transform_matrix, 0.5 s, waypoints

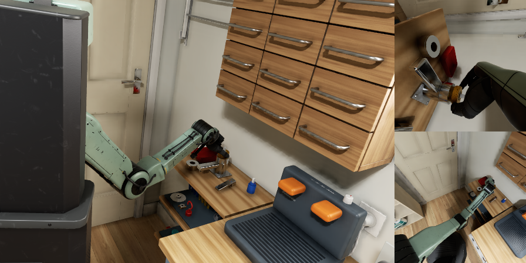R 598 -603 110, 13 -79 -60, 99 17 0, 27, tips 19 24 148, 19 87 150, 8 54 75, -14 52 68. Base. Camera -593 -187 701, 90 -21 -38, -16 -97 16
matrix: -0.100 0.986 0.133 0.598 0.589 0.167 -0.791 -0.603 -0.802 -0.001 -0.598 0.110; gripper: 0.027; thumb: 0.019 0.024 0.148; index: 0.019 0.087 0.150; middle: 0.008 0.054 0.075; ring: -0.014 0.052 0.068
base: 0.000 0.000 0.000

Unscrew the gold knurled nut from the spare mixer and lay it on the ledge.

matrix: -0.130 0.976 0.174 0.598 0.583 0.218 -0.783 -0.603 -0.802 -0.001 -0.597 0.142; gripper: 0.011; thumb: 0.021 0.050 0.142; index: 0.023 0.061 0.143; middle: 0.008 0.053 0.076
base: 0.000 0.000 0.001
